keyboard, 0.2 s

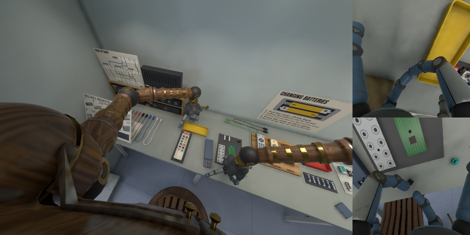R 325 800 189, 0 100 0, 17 0 -99, 16, tips 0 -18 162, 146 0 157, 0 18 163, -146 0 158. L 124 794 613, 0 100 0, 67 0 -74, 1, tips 0 10 163, 131 0 169, 0 -11 164, -131 0 169. Base. Head 20 52. Camera 838, 0 79 62, 100 0 0

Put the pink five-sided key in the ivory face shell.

R> x1 L> r4 s2 x1
